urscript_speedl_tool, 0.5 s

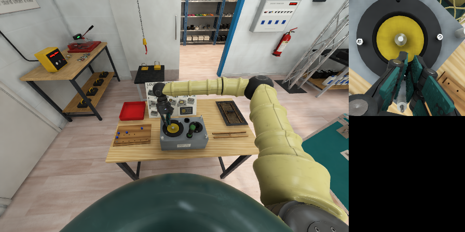R -51 615 497, 13 96 -23, -88 0 -48, 10. Base. Head -5 48. Camera 778, 0 74 67, 100 0 0

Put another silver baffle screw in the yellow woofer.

speedl(in_tool([0.000, 0.000, -0.001, 0.01, -0.01, 0.00]), a=5)
rq_move(199)
set_base([0.000, 0.000, 0.000])
set_head([0.00, 0.00])
